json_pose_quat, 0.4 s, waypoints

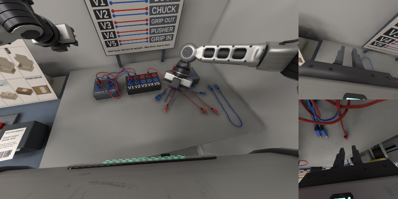R 350 -111 70, -48 31 -83, -54 -84 0, 23. L 555 300 238, 75 13 -64, 17 -98 0, 23. Base. Head -3 57. Camera 110 -4 464, 54 -3 -84, -6 -100 0
{"right": {"position": [0.350, -0.111, 0.070], "rotation": [0.083, -0.917, 0.269, 0.284], "gripper": 0.023}, "left": {"position": [0.555, 0.300, 0.238], "rotation": [0.036, -0.903, -0.079, -0.420], "gripper": 0.023}, "base": [0.000, 0.000, 0.000], "head": [-0.059, 1.001]}

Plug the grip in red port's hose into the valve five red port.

{"right": {"position": [0.346, -0.108, 0.057], "rotation": [0.032, -0.948, 0.302, 0.101]}, "head": [-0.057, 0.998]}
